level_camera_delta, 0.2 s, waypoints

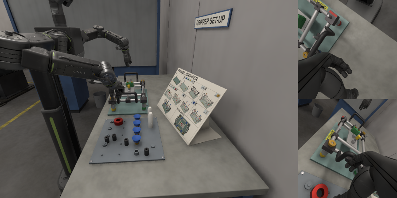R -179 327 689, 0 100 1, 19 -1 98, 62, tips 12 2 104, 20 76 105, 6 77 105, -9 34 56, -18 33 50. L -197 273 1363, 15 69 71, -6 -71 71, 32, tips 12 -17 104, 20 -61 106, 5 -62 105, -8 -34 55, -18 -33 50. Base. Camera 477, 0 43 90, 100 1 0

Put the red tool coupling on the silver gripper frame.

R499554495499501500501t500501499i500500500m500500500r500500499l500500500 L500501500 B500500500
